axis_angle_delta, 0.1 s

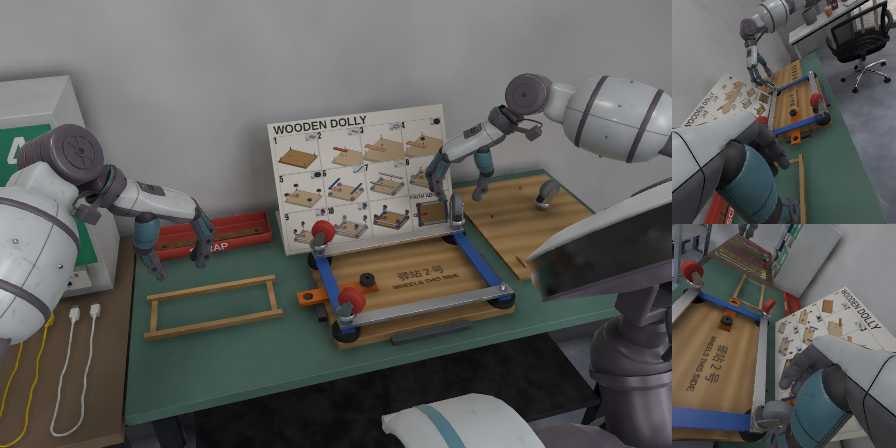R 838 -160 141, 0 0 -100, 37 93 0, 57, tips 21 20 153, 30 96 155, 6 99 155. L 658 433 213, 0 0 -100, -34 94 0, 42, tips 21 -27 153, 29 -90 155, 5 -89 155. Base. Camera -89 341 771, 80 -19 -57, -25 -97 -3

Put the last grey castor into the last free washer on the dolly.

right position: 0.0 0.0 0.3; gripper: 5.4; thumb: 0.1 0.2 0.0; index: 0.0 -0.2 0.0; middle: 0.0 -0.2 0.0
left position: 0.0 0.0 0.0; gripper: 4.2; thumb: 0.0 0.0 0.0; index: 0.0 0.0 -0.1; middle: 0.0 0.0 0.0
base: 0.0 0.0 0.0
